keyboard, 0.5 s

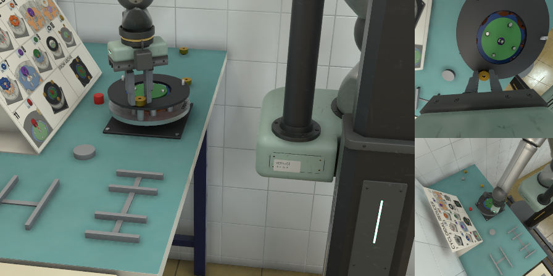R -134 524 1103, -1 100 -1, 92 1 39, 23. Camera 614, 0 49 87, 100 -1 0

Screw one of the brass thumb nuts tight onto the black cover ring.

> e62 x23
